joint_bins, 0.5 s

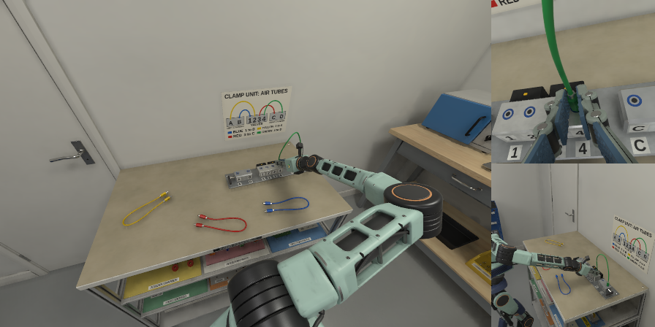R joints 109 79 66 92 -45 12 -38, 456 -557 947, 81 -21 -55, -25 -97 0, 12. Torso joints 405. Base. Head -40 39. Camera -14 79 1553, 60 -50 -63, -64 -77 0

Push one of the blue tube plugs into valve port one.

133 125 130 133 129 129 128 42 128 128 128 128 128 128
